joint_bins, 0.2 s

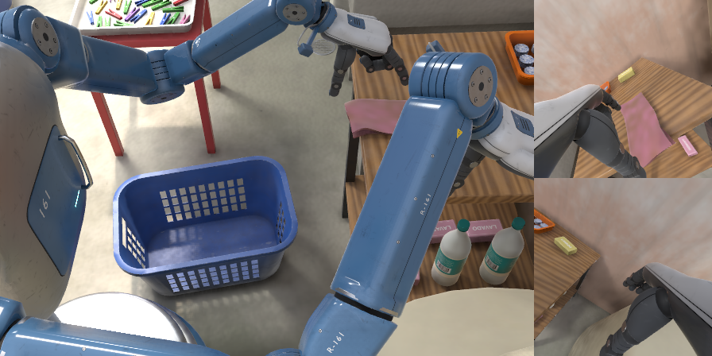R joints 78 12 -56 83 39 -98 51, 863 24 1067, 0 0 -100, 100 0 0, 136, tips 21 -15 175, 30 148 177, 6 149 178, -18 150 173, -40 147 146. L joints 17 38 5 116 36 -85 12, 721 456 888, 16 0 -99, -99 0 -16, 98, tips 21 15 175, 22 -146 176, 8 -62 106, -14 -57 96, -30 -55 85. Torso joints 294. Camera 538 -541 1830, -4 61 -79, 100 1 -5

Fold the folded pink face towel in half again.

128 128 128 128 128 128 128 255 128 128 128 128 128 128 128 128 128 128 128 128 128 128 128 117 126 134 135 125 139 128 155 128 123 128 129 134 128 128 128 128 128 128 128 128 128 128 128
